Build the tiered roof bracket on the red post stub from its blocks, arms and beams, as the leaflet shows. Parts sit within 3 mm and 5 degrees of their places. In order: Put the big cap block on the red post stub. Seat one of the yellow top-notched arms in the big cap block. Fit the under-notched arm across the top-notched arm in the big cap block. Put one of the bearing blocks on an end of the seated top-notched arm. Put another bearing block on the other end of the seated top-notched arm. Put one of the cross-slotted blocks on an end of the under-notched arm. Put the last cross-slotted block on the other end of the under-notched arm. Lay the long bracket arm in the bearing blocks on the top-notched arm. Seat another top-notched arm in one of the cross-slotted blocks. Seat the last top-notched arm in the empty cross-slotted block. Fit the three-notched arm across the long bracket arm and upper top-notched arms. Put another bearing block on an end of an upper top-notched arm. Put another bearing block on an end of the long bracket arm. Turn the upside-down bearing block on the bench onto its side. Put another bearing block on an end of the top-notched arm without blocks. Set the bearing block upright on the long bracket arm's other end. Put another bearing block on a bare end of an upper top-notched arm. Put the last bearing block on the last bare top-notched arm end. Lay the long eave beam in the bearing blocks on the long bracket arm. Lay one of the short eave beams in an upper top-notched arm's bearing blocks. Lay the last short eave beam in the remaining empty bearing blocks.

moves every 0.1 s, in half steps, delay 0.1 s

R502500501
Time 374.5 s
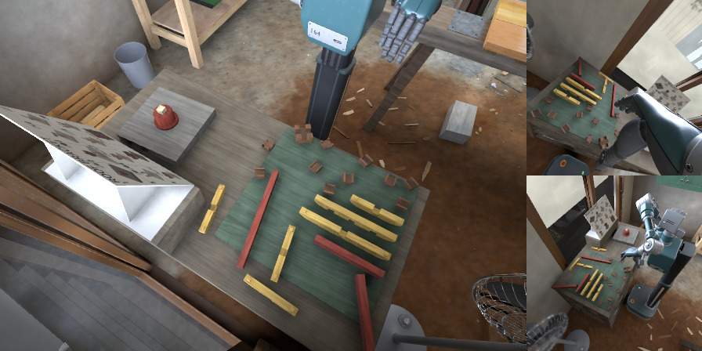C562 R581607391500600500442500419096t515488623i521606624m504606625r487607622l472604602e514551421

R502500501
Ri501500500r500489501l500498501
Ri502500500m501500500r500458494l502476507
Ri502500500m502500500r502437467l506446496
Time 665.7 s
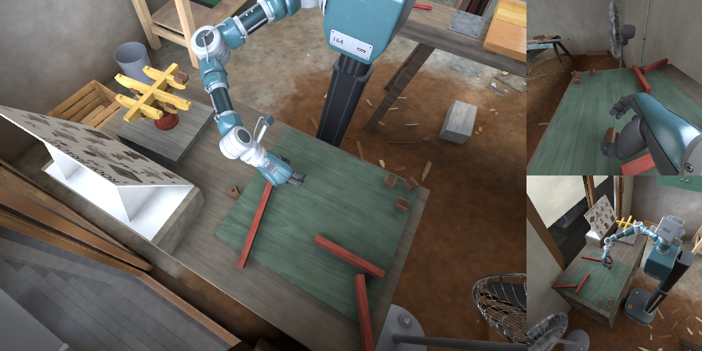C562 R522696356550578538560500420052t515513624i524580625m507580626r490540566l479539560e460644433

hold
hold
hold
R506510500495492507500
R508522501489486511500
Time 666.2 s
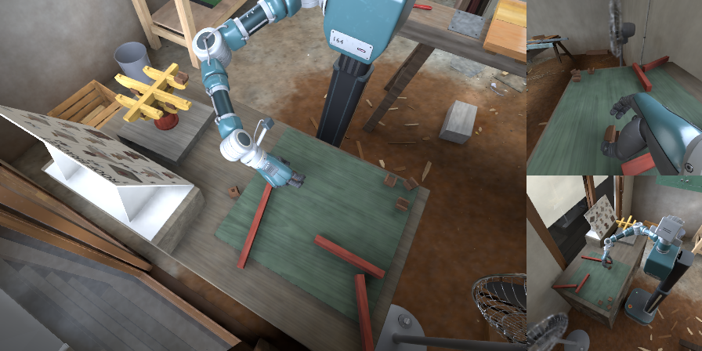C562 R522697356550578538561500420052t515513624i524580625m507580626r490540566l479539560e460644432

R508530501489484511500
R506536502492488510500e509506486
R504536501495492507500e509506488
R504530501497496503500
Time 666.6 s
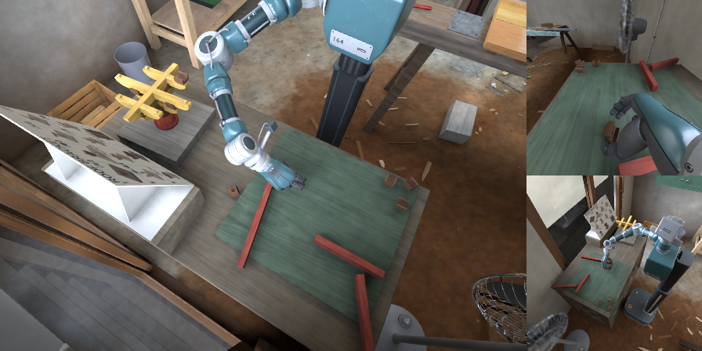C562 R523704357540584538569500427052t515513624i524580625m507580626r490540566l479539560e462645430

R504518501
R502506501499500502500
hold
hold
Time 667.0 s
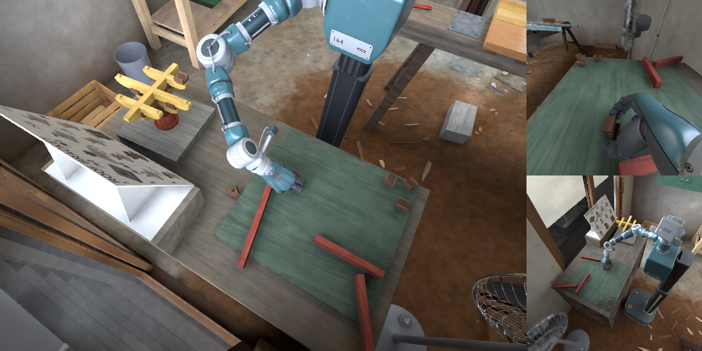C562 R523707357538584537569500428052t515513624i524580625m507580626r490540566l479539560e463646430

Rt500503500i500497500m500497500
Rt500509500i500492500m500491500
Rt500512500i500488500m500487500
Rt500511500i500488500m500488500
Rt500509500i500495500m500494500
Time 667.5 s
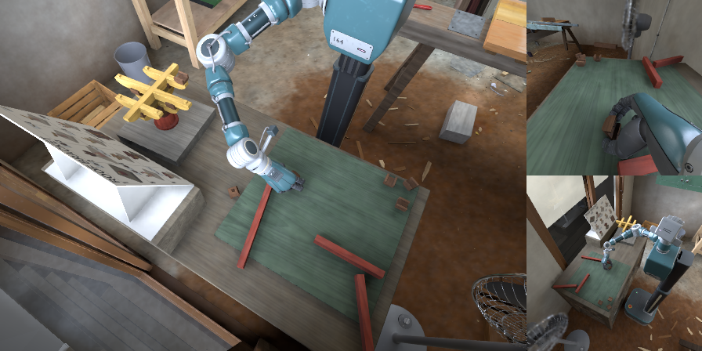C562 R523707357538584537569500428031t515523625i524569626m507569626r490540566l479539560e463646430

Rt500500499i499500500m500498499
Rt500505498i499498499m499497498r500500499l500500499
Rt500510497i499495498m499494497r500500497l500500497
R504496500t501513498i500495499l501500497
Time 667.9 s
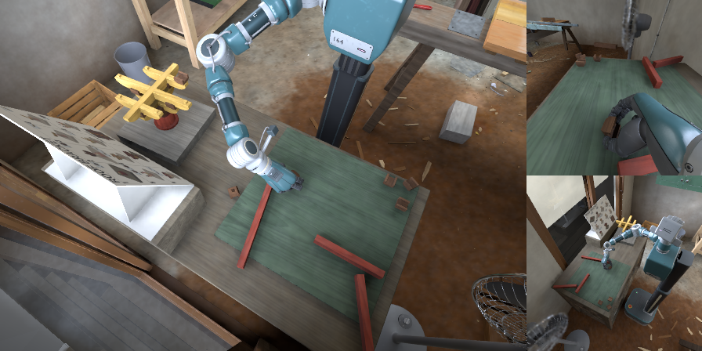C562 R523707357538584537569500428030t515523624i523568625m506568625r490540565l479539559e463646430

R504478500r500500497
R502460501m500494498r500500497l501501498
R502462501493500506500t500511497i499495499l501500498
R505474504487500512500r500500497l500500498
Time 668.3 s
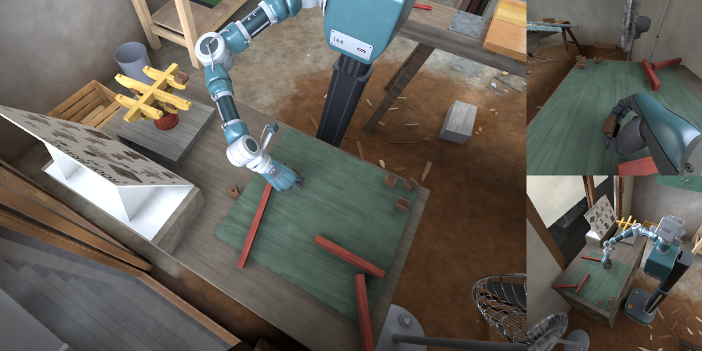C562 R523701356537586536569500428029t515524624i524568625m506568625r490540561l479540555e461643431

R507482505481500521500l500500498
R506484507477500526500r500501497l500500498
R508486507473500526500e483462511
R508490507472500528500l500501498
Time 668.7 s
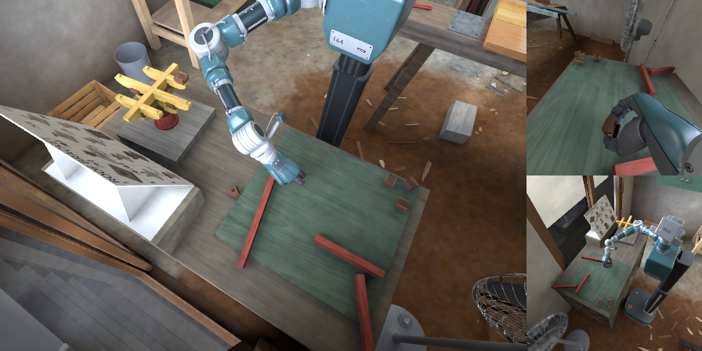C562 R523698357524594523569500428029t515524624i523568625m506568625r491541558l479540553e457636434

R508494507474500529500r499501498
R509498505474500529500
R509498505472500528500
R509500505472498528500i500494499r500502499l500501499
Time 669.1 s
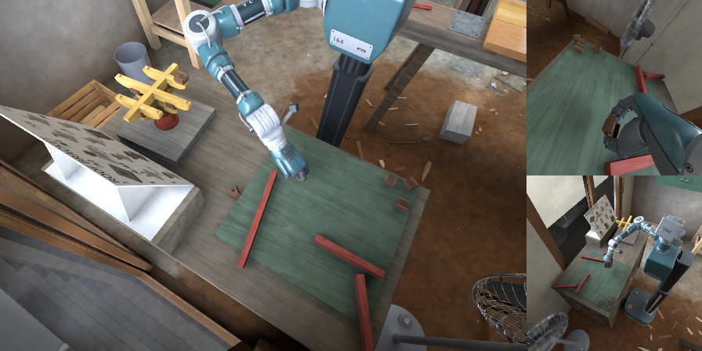C562 R523698357503600504569501428029t515524624i523568625m506568625r490542556l479541552e455630435

R508504507472498528500
R508506507474500529500
R507506505475500527500
R506504502476500523500
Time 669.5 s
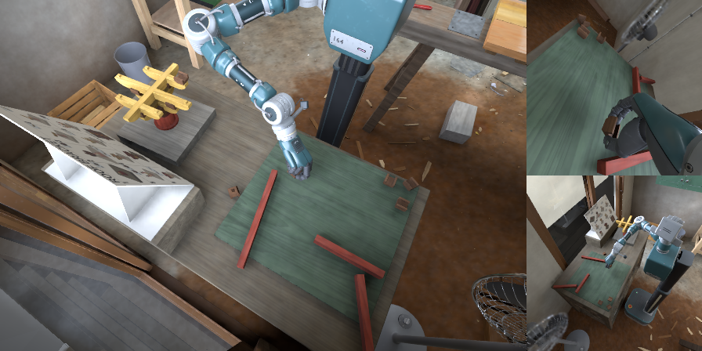C562 R524698358483597484569500428028t515524624i524568626m506567625r490543556l478542551e455634436

R504510501486500514500
R504512501493500508500
R502510501
R502508501
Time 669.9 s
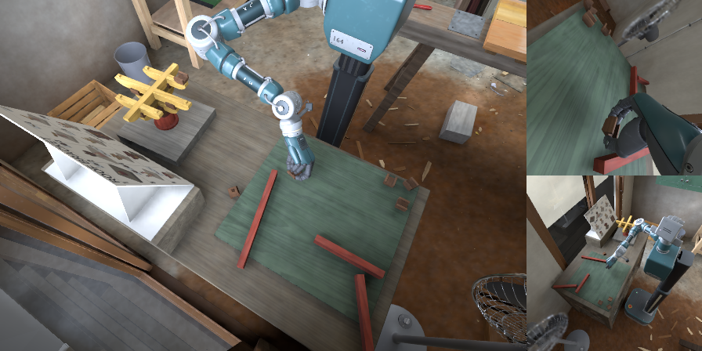C562 R524700358474593475569500428028t515524624i524568626m506567625r490543556l478542551e456638437

hold
R502500501
hold
hold
hold
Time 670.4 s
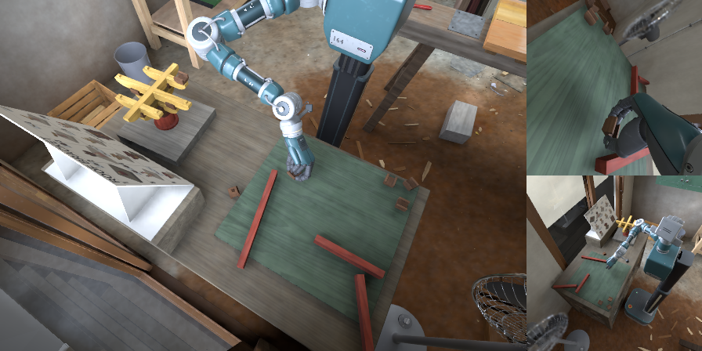C562 R523701358474593475569500428028t515524624i524568626m506567625r490543556l478542551e456638437

R502502501i499494498m500496499
R504508501
R506512502
R506512502
R506512502
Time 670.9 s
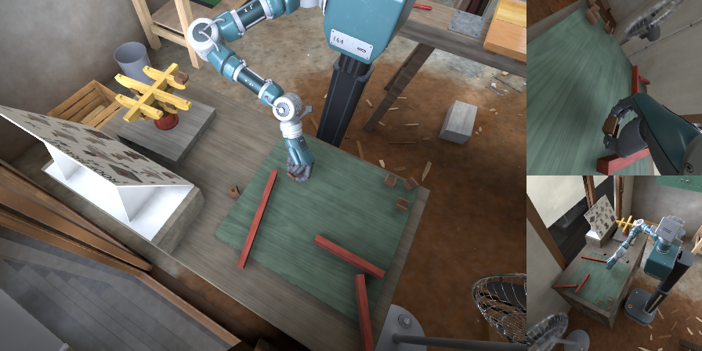C562 R524703358474593475569500428028t515524624i524568625m506567625r490543556l478542551e457640438

R504512501499500502500
R504510501
R504512501
R504512500
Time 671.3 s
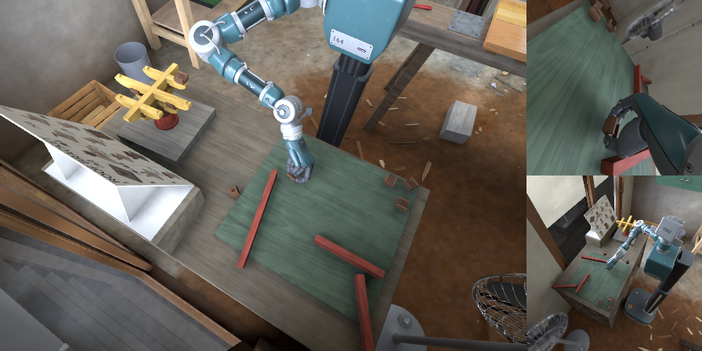C562 R524705358473593475569500428028t515524624i524568625m506567625r490543556l478542551e457642438

R503512499
R503508499
hold
R502500501
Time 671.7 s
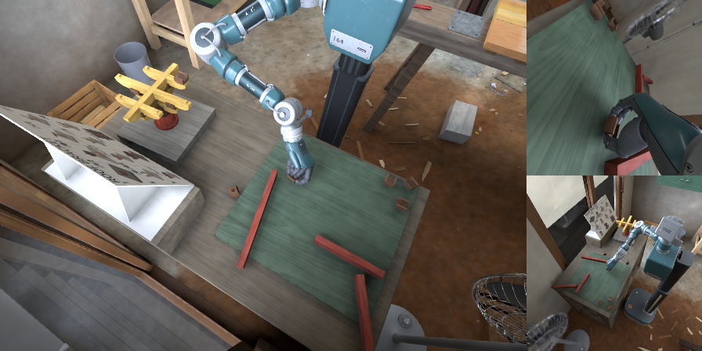C562 R524707358473593475569500428028t515524624i524568625m506567625r490543556l478542551e458643438

hold
hold
hold
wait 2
R502498501t501506499i499497499m500498499
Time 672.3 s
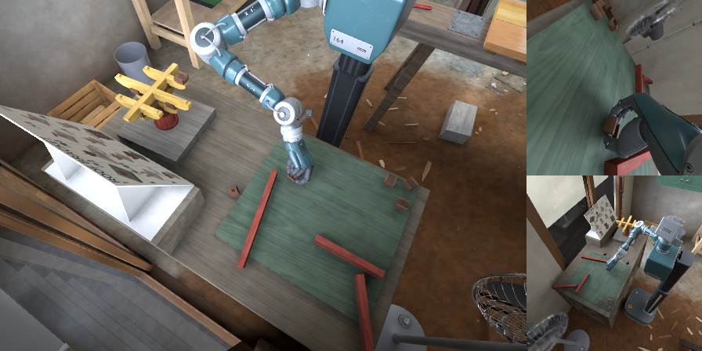C562 R524707358473593475569500428028t515524624i524568625m506567625r490543556l478542551e457643438

Rt501500500i500499500m500499500
Rt500499500i500501500m500501500
Rt500498500i500502500m500502500
Rt500498500i500502500m500503500
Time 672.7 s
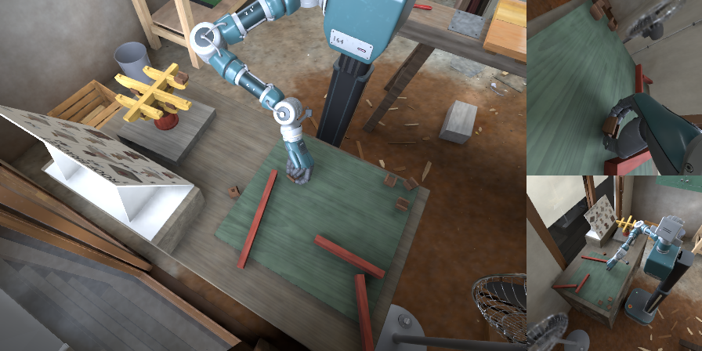C562 R524707358473593475569500428032t515522624i524569625m506568625r490543556l478542551e457642438

R502494501t500497500i500503500m500503500
R503468499t500492500i500508500m500510500r500498504l500499503
R503444499500502500500t500491500i500511500m500512500
R504444500501510498500r500498507l501498506
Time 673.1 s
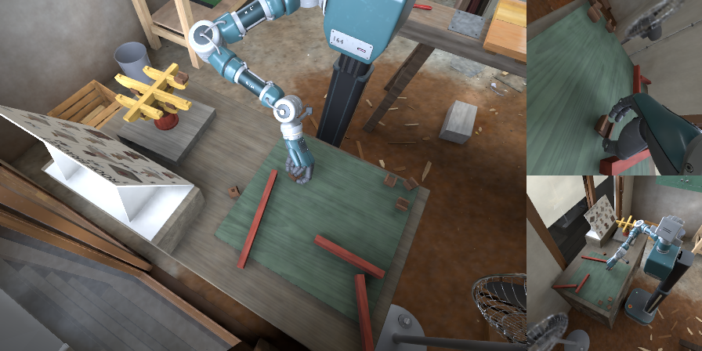C562 R524701358473593475569500428047t515515624i524577625m506578625r490541559l478541553e456639437

R504458501504524495500l500499504
R503470499507540492500l500500503
R503478497508552490500r500500502l500500502
R503482497506558489500i500501500r500500502e518520475
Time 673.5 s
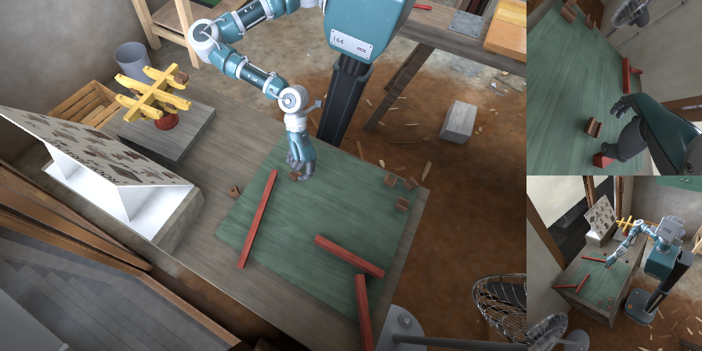C562 R524694358474595486547500412055t515512624i524582625m506582625r490541564l478540557e458640435

R503486499505560487500r500500502e521520474
R503486499503562486500l501500501e523522474
R503488499502562488500e525526473
R501488496500560487500e527526474
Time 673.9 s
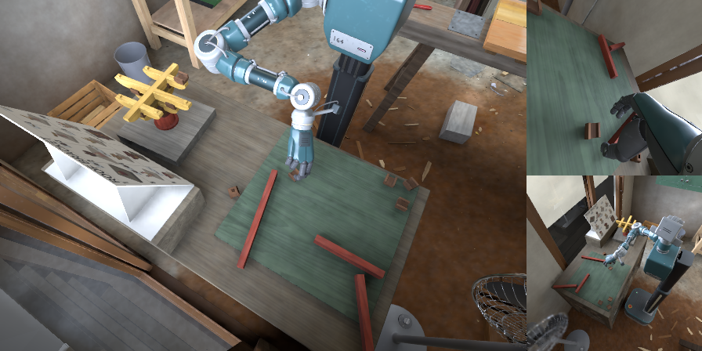C562 R524691358480598499504500400056t515512624i524582625m506582625r490541565l479540559e463645429

R501492498499560487500e526526478
R500492500496560488500
R502494501496560488500
R502498501496560488500
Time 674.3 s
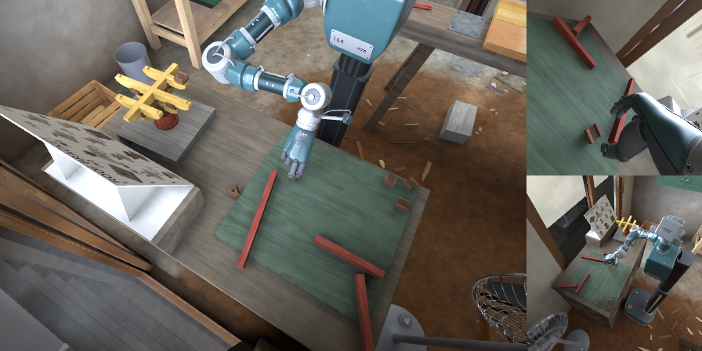C562 R524689358492600504460500408056t515512624i524582625m506582625r490541566l479540559e469652425

R502500501493558489500
R503506503492548493500e526526486
R504514501495538496500
R503528499497522497500
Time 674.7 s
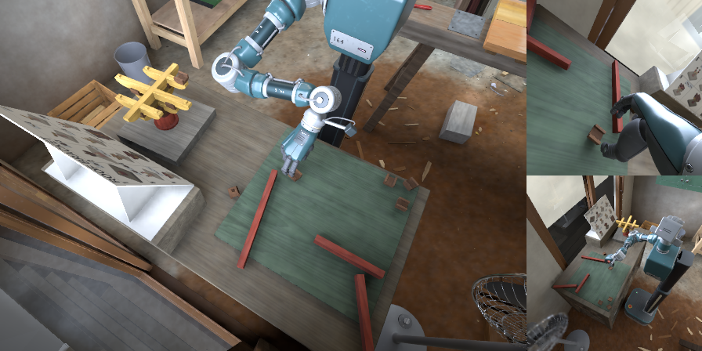C562 R524691358500600500428500431056t515512624i524582625m506582625r490541566l479540559e475658422

R503538499
R500528500
hold
hold
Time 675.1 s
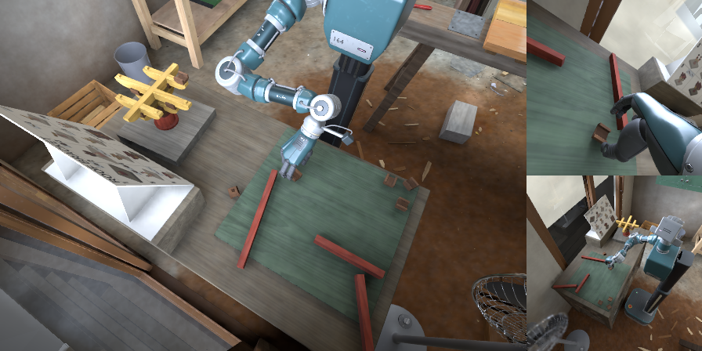C562 R524696358500600500427500431056t515512624i524582625m506582625r490541566l479540559e476661423

R504500501
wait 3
R505520504502502501500
R505542508502506501500
R505550508e504516512
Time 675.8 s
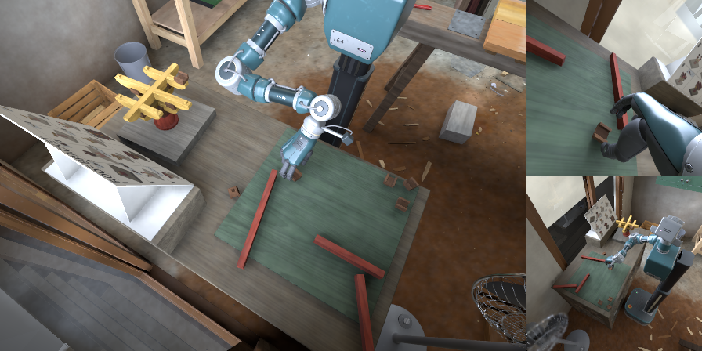C562 R525699359500600501427501432056t515512624i524582625m506582625r490541566l479540559e477663424

R503544508
R500524504
R501508503
hold
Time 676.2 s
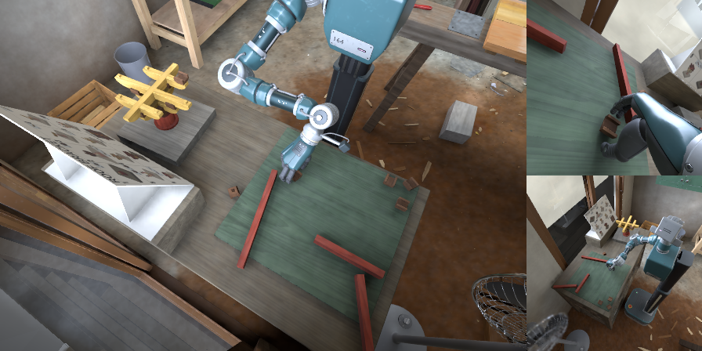C562 R525706360500600501426501433056t515512624i524582625m506582625r490541566l479540559e477664426

hold
Rt500506500i500494500m500495500
Rt500512500i500489500m500489500
Rt500512500i500488500m500488500
Rt500510500i500488500m500488500
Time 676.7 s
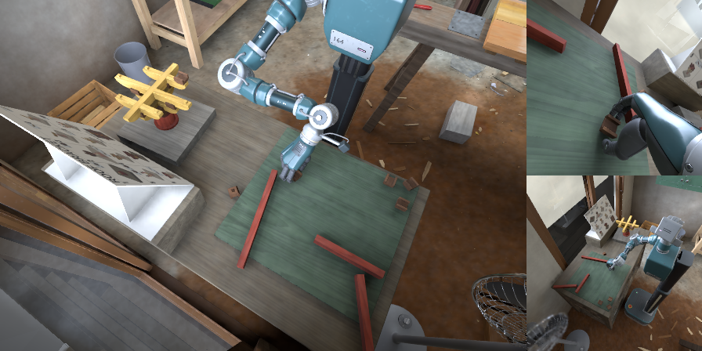C562 R525706360500600501426501433036t515521624i524572625m506573625r490541566l479540559e477664426

Rt500499500i499500500m500499500
Rt500503499i499500499m500500499
Rt501509498i499498499m500498499r500500497l500500498
Rt501512498i500494499m500494498
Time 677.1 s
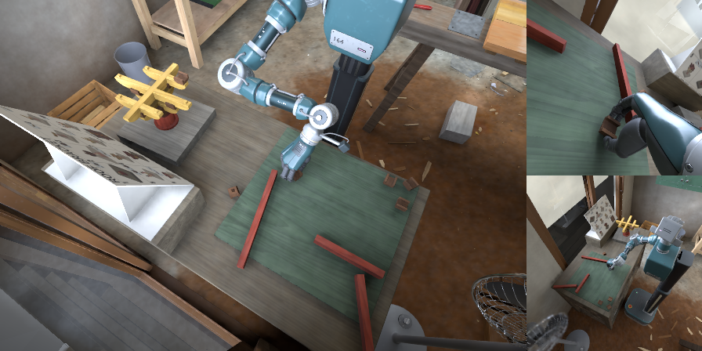C562 R525706360500600501426501433031t515524624i523570625m506570625r490541565l479540559e477664426

R504486500t501510498r500500497l501500497
R504458500i500493499m500494498r500500497
R495442502m500494499l501500498
R476446506500498500500r500500497l500500498
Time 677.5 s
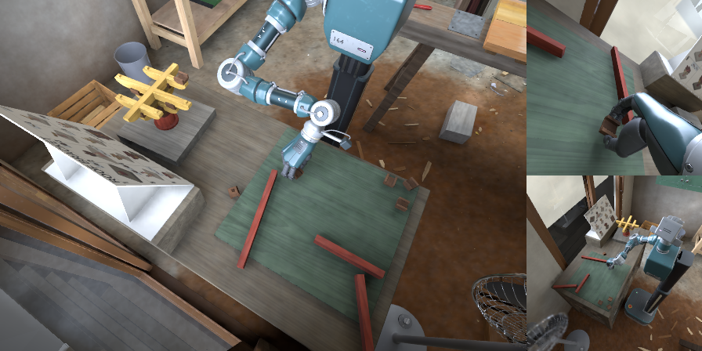C562 R524699360500600501426501433030t515524624i524569625m507569625r490540561l479540555e476662425

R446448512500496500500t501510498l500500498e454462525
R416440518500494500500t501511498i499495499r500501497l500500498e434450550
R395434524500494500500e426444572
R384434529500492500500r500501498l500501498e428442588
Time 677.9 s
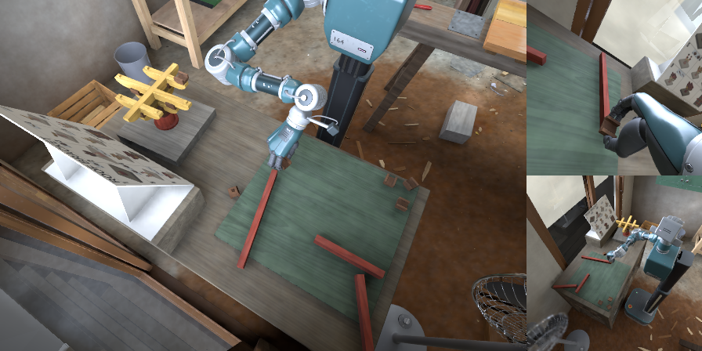C562 R508687363501600501428501431030t515524624i524569625m507569625r490541558l479540553e464653435

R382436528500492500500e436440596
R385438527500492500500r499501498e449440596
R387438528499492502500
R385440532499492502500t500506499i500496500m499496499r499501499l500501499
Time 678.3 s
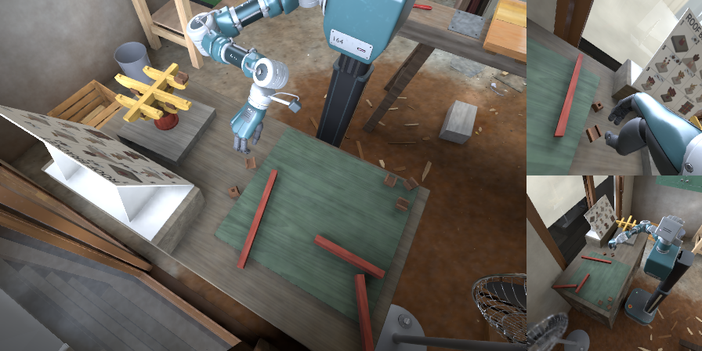C562 R482673369500600500433501426015t516534622i523564624m506564624r490542556l479541551e452640455

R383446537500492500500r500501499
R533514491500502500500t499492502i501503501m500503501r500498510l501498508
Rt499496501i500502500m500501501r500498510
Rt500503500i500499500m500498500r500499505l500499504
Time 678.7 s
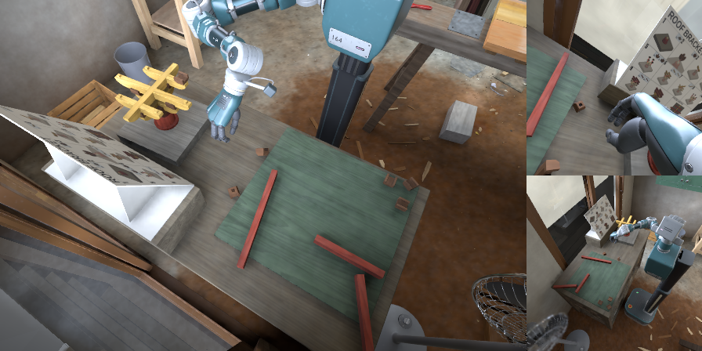C562 R480672369500600501433501425018t515531623i523564625m506564624r490540565l479539558e452640457

Rt501510498i499495499m500495499r500500497l500501498
Rm500496499r500500497
Rt499493502i501502501m500503502r500500502l500500502
R507496498t499487503i501507502m500507502r500500502l500500503
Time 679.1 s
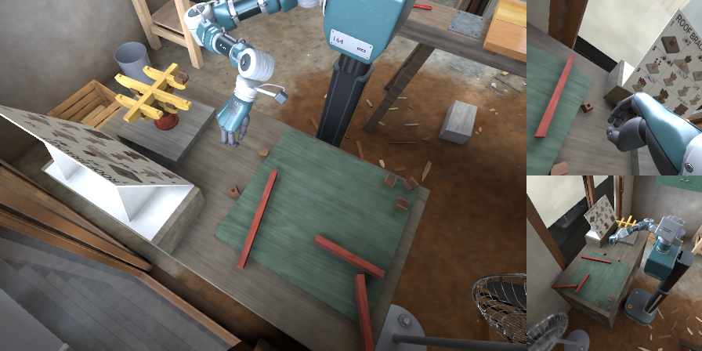C562 R479672371500600500433501426007t516538622i523561624m506560624r490540562l479540556e451640458

R507484498t499483502i501512501m500512501r500500502l500500502
R504474500496504499500t500483501i500515500m500515500r500500502l500500501e496486500
R506486502490514492500t500486500i500513500m500513500
R507508503484524485500i500508500
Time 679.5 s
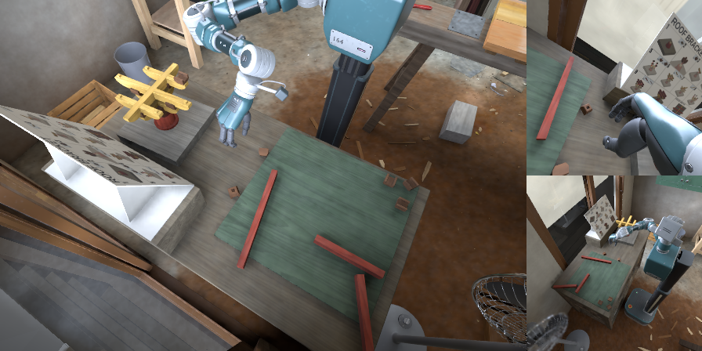C562 R480669370503600497430500429044t515518625i524577625m506577625r490540565l478540559e451639457

R512526502476534478500r500500501l501499501
R516534504471540476500
R518540504465544478500
R518544504462546481500
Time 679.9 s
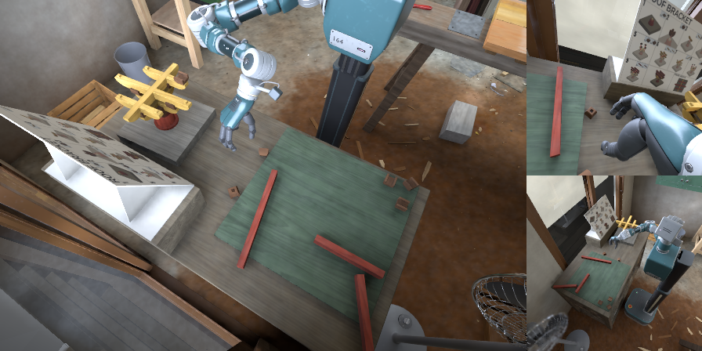C562 R483676370515595474413500451051t515514624i524580626m506580625r490540566l479539560e453647463

R518548503461544483500
R519550501461544485500e529554524
R521554501459544489500e536560518
R521556501460544493500e545568511
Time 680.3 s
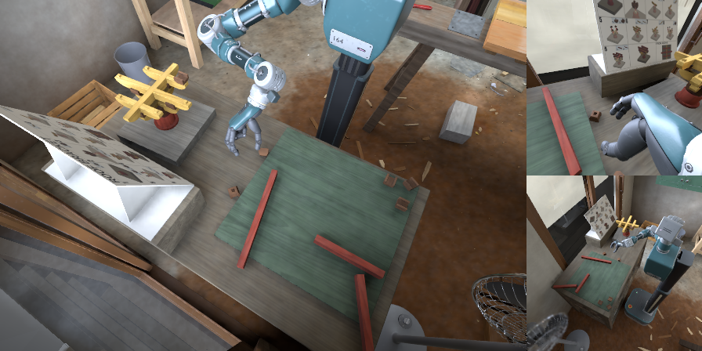C562 R486686369511581443402501482051t515514624i524580626m506580625r490540566l479539560e460659468

R521556501462542499500e551572506
R519552501465538502500e551564502
R515544501476526502500
R507532503487514501500
